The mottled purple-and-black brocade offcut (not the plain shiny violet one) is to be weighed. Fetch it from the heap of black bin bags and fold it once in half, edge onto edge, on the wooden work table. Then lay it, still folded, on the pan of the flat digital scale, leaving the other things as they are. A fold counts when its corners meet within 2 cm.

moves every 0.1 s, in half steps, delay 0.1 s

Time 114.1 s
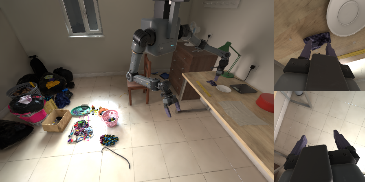C537 R571664397534582454420500440094e492635486 L739687554500600500453500412050e677594584

L505496509500464500500
L507498508500464500500
L507498508500464500500
L507496508500464500500
L505496509500468500500
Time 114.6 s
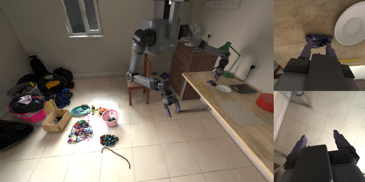C537 R571664397534582454420500440094e492635486 L741686556500600500486500401050e677594584

L504498507500474500500
L503500505500484500500
L503500501500492500500
hold
hold
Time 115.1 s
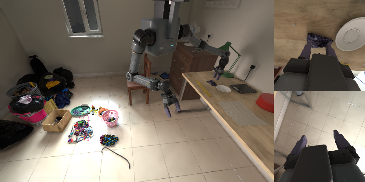C537 R571664397534582454420500440094e492635486 L742686558500600500503500400050e677595583

hold
L498500497502510499477
L496502493502520499500
L497504490502528499500
L496504489502532499500
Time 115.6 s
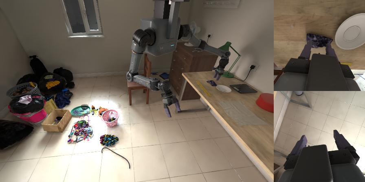C537 R571664397534582454420500440094e492635486 L741686556501600501490501401046e677595583

L496504484503534498500
L494504485503536498500
L494506485502536499500
L495506487502536499500
L495504487503534498500
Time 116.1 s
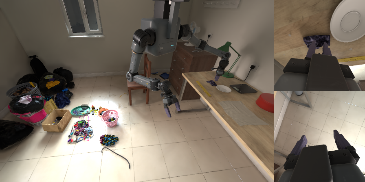C537 R571664397534582454420500440094e492635486 L740688552503600503457504410027e677594583

L495504487503534498500
L495506487503534498500
L496504484503534496500
L496504484502536499500
L495504487502536499500e497504499
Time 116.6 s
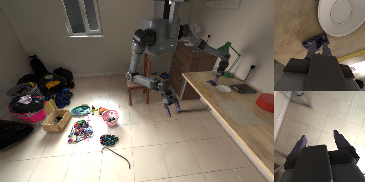C537 R571664397534582454420500440094e492635486 L738689548506600504430507429027e677594584

L495504487503534498500
L494506485503534498500
L496508484501534497500
L498508488501534497500
L495516491502528499500
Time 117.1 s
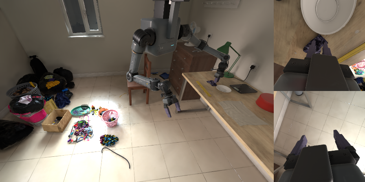C537 R571664397534582454420500440094e492635486 L737691545509599504411510456027e677594584

L498524492502518499500
L499530494502508499500
L499532498
L498530501
L500524500
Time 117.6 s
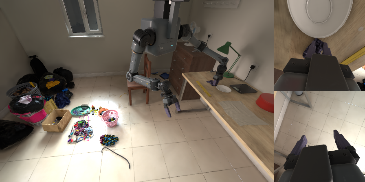C537 R571664397534582454420500440094e492635486 L737698544510599504407511464027e676598581

L502518499
L500512500
hold
hold
L500502500
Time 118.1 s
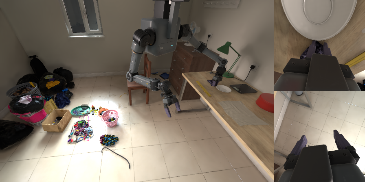C537 R571664397534582454420500440094e492635486 L736701543510599504407511464027e675599579

hold
L500500500
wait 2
L500502500
hold
L500502500
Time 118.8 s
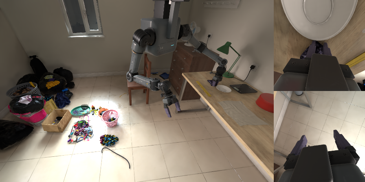C537 R571664397534582454420500440094e492635486 L737702543510599504407511464027e675599579

L500504500
L500504500
L500506500500500500503
L497504499499500503500
L497504499497500504507
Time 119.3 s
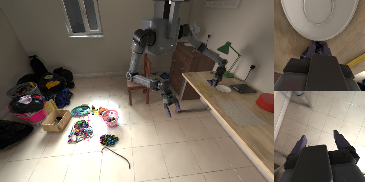C537 R571664397534582454420500440094e492635486 L737702543509600504407510464027e676599578

L496504497
L495504498499500503510
L492504498
L494502497498500501514
L495504498
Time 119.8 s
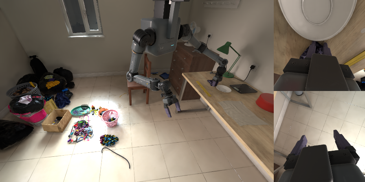C537 R571664397534582454420500440094e492635486 L736702543507600503407507464033e676600578

L495504498501502502510
L493506499
L492506498498500501504
L492504498
hold
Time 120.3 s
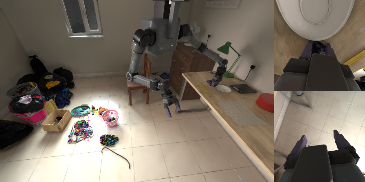C537 R571664397534582454420500440094e492635486 L735702543506600502407506464047e676600578

hold
L497504499
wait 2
L497490499
L497480499
L500468500
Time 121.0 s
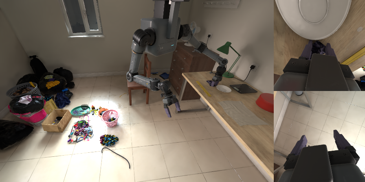C537 R571664396534582454420500440094e492635486 L734700542506600502407506464047e676599580

L499460503501500502468
L502458512499504503500
L504464523499510503500
L505474538498516505500
L506484547498518508500
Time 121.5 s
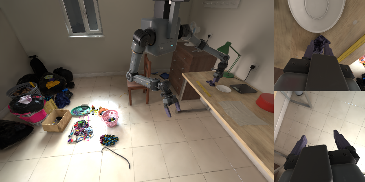C537 R571664397534582454420500440094e492635486 L735690547504600501404504471022e677592585

L504490544498516505500
L503492535500514504500
L501496518499508503500
hold
L500500500
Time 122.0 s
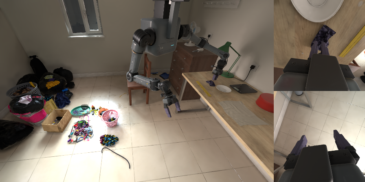C537 R571664397534582454420500440094e492635486 L736688555500600500402500480015e678589588

hold
L499502498500500500508
L495506487
L487508473
L480512456502498499500
L479514450501496497500
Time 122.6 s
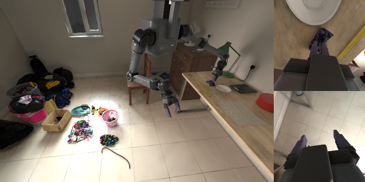C537 R571664397534582454420500440094e492635486 L733690549500600501402501480023e677591586

L479520454
L483528466
L491532480
L496532493
L500528500
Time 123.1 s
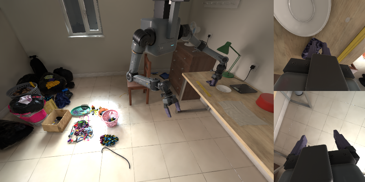C537 R571664396534582454420500440094e492635486 L730697541501600500402501479023e676597582

L501524502
L500518500
L500512500
hold
hold
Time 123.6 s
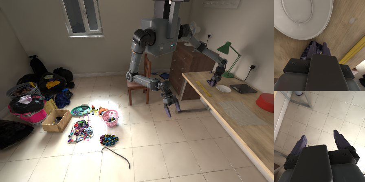C537 R571664397534582454420500440094e492635486 L730702542501600500402501479023e676599580

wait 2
L500502500
L500504500
L500506500
L500506500
L500506500
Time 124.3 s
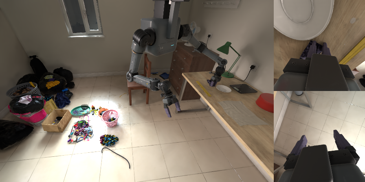C537 R571664397534582454420500440094e492635486 L730702542501600500402501479023e675599579

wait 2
L497508499
L497504499500500500503
L496500500
L495500498500500500506
L496502500
L497504499500500500503
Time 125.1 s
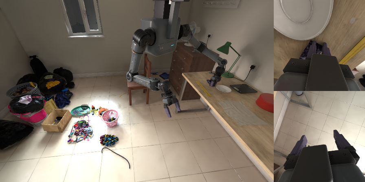C537 R571664397534582454420500440094e492635486 L729702542501600501402501479029e675599580

L496508497
L495510498500500500503
L492510498
L490508499500500500503
L490508499
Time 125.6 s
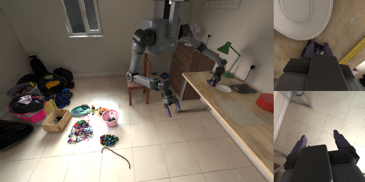C537 R572664397534582454420500440094e492635486 L729702541501600501402501479037e675599580

hold
L493508499
hold
hold
L496490500
L496478500
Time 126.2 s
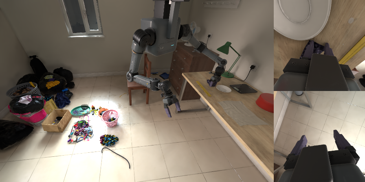C537 R571664397534582454420500440094e492635486 L728702541501600501402501479038e675599581

L501462502
L506452506500502500474
L518458520498512501500
L532472533497522504500
L534482536499524503500
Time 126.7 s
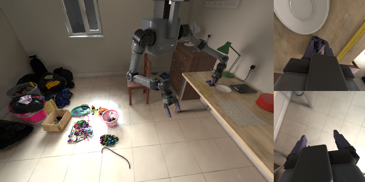C537 R571664397534582454420500440094e492635486 L732692545500600500401500487030e677593585

L527488528500520500500
L514494517500512500500
hold
hold
hold
hold
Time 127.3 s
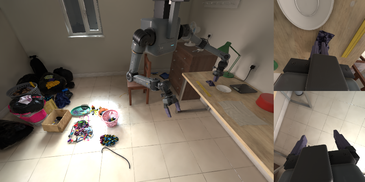C537 R571664397534582454420500440094e492635486 L735690549500600500400500497012e679591585

L496502500500492500518
L491504500500482500500
L487506501500474500500
L484506500500470500500
L484504500500468500500
